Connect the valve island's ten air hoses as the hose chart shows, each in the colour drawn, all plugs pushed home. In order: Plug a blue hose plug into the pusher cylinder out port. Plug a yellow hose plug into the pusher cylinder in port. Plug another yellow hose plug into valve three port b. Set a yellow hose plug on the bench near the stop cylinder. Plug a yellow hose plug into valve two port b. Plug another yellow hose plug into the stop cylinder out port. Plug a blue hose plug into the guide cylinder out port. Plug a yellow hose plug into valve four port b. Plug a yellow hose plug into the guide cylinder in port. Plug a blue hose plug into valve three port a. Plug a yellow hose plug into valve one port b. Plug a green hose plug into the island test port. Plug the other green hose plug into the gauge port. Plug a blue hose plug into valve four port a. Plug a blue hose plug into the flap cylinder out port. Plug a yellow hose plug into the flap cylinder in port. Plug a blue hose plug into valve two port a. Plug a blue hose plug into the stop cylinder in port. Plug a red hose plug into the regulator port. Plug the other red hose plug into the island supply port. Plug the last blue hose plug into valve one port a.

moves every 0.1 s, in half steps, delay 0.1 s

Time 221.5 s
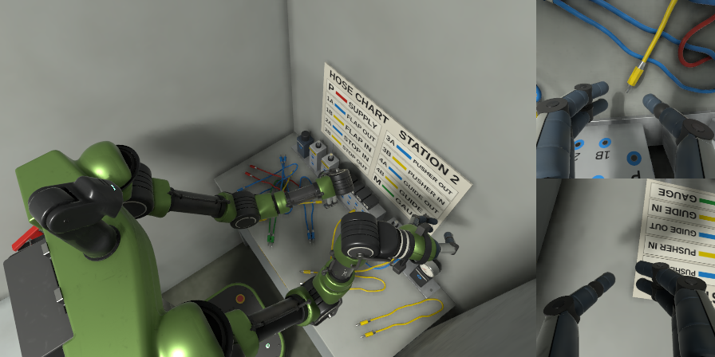C558 R574693327568557545435521573024t500479645i512520647m488520647e505748302 L523809413495600498461500592049t500534648i512468649m488468649e448752375

Lt500536497i500465497m500463497
Li500478495
Lt500510497
hold
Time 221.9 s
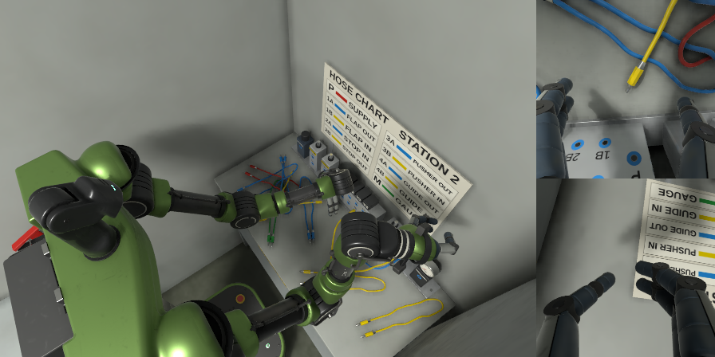C558 R574693327568557545435521573024t500479645i512520647m488520647e505748302 L523809413495600498461500592126t500574646i512429647m488428647e448752375

hold
L494498501500504500500t500492500i500509500m500508500
L490498501500508500500t500488500i500513500m500512500
L486500502500516498500t500489500i500512500
